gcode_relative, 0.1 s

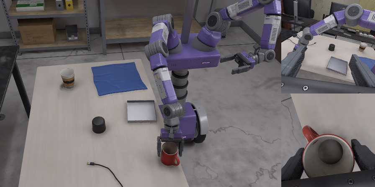R 671 -277 64, 40 -7 -91, -16 -99 0, 94. L 410 70 369, 14 -99 -10, -99 -14 1, 94. Camera 1356 -605 1084, -73 18 -66, 20 98 5

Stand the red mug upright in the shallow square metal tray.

T1 G91 G1 X0.0 Y0.0 Z0.0 A0.0 B0.0 C0.0 S72.0
